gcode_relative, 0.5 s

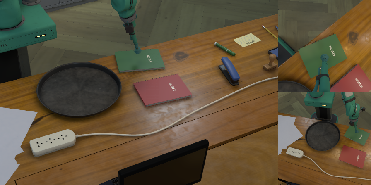R 427 477 64, -8 30 -95, 57 79 20, 40. Camera 1750 -347 1148, -64 41 -65, 51 86 4

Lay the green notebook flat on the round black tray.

G91 G1 X-3.6 Y10.8 Z-38.4 A-15.1 B-3.8 C0.6 S0.0
